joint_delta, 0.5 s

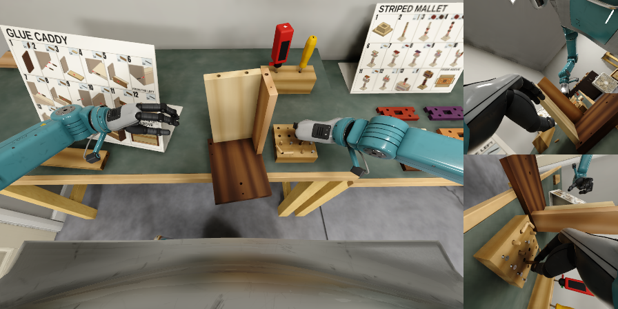R joints 44 63 -69 118 33 -27 -24, 470 -211 872, 64 -10 -76, 16 99 0, 0, tips 16 37 125, 16 55 127, 7 44 67. L joints 35 53 -51 86 -20 62 66, 428 158 948, 12 -82 -56, 1 57 -82, 44, tips 15 -18 125, 21 -76 126, 4 -76 126. Torso joints 329. Base. Head 0 62. Camera 125 0 1365, 47 0 -88, 0 -100 0

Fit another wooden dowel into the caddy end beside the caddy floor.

R497507507521493486511501t500507498i501493498m500500500 L500500500500500500500501t500500500i500500500m500500500 B500500500
